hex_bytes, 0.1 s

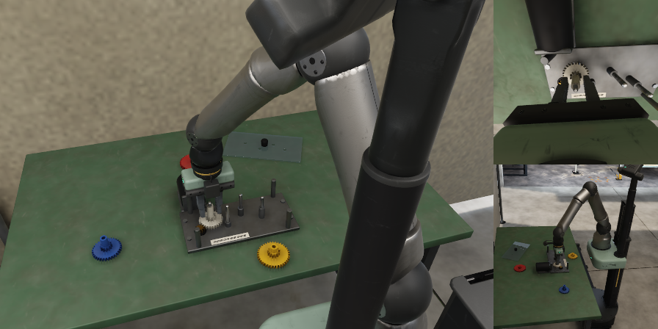R -89 697 710, 0 100 0, 95 1 32, 29. Base. Camera 750, 0 62 79, 100 0 0

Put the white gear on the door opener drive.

800800800800800800AD6800800800
